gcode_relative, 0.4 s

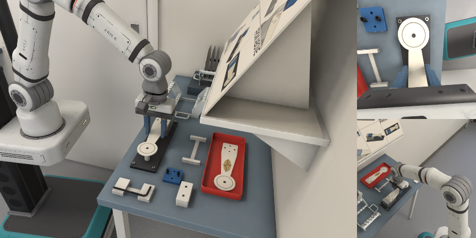R 539 -120 60, -1 1 -100, -99 12 1, 39. Camera 663 -742 553, -7 82 -57, 99 12 4

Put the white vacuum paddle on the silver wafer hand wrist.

G91 G1 X-0.1 Y0.0 Z-0.4 A0.0 B0.0 C0.0 S54.4
